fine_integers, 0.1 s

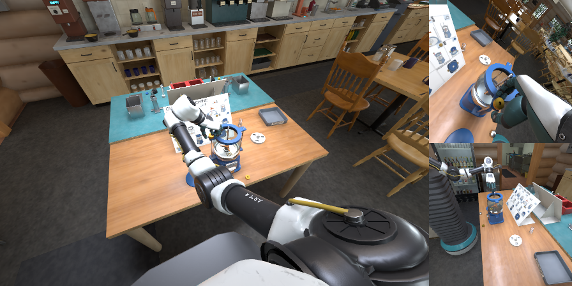R 566 -250 287, 1 0 -100, -8 -100 -1, 35, tips 15 22 124, 23 72 125, 7 71 125, -10 40 66, -21 39 59. Base. Head -25 48. Camera 64 -35 839, 61 -28 -74, -42 -91 0
56602,-24962,28687,-31343,1234,-109,3481,1511,2179,12447,2333,7192,12539,657,7128,12489,-1008,4023,6587,-2140,3858,5932,0,0,0,-4347,8377

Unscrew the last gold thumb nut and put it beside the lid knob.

56547,-24997,28782,-31027,4917,85,3505,1538,2105,12444,2330,7185,12541,655,7134,12486,-1010,4021,6536,-2112,3856,5932,6,-16,-2,-4321,8389
